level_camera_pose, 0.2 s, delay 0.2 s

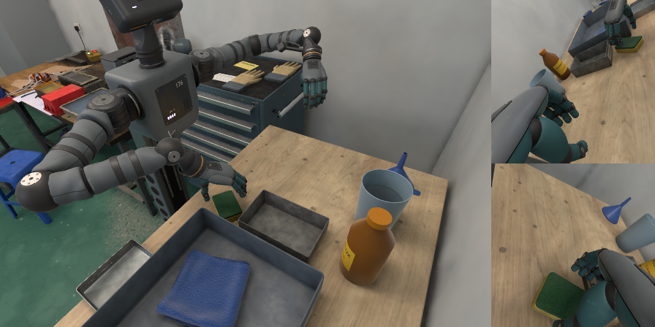R -100 560 524, 0 100 0, 94 0 33, 79, tips 15 0 124, 21 94 125, 4 94 125, -13 94 122, -28 96 107. L 180 456 827, -2 98 -21, 7 21 98, 36, tips 15 -21 124, 21 -73 126, 4 -72 126, -13 -73 121, -28 -75 109. Camera 628, -4 65 75, 100 6 0
R475640381500600500594500533079t500500500i500500500m500500500r500500500l500500500 L545614457498598479507521598036t500500500i500500500m500500500r500500500l500500500

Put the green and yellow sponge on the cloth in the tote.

R475650381500600500595500533079 L545614457498598479507521598037t500501500r500500501l500501500
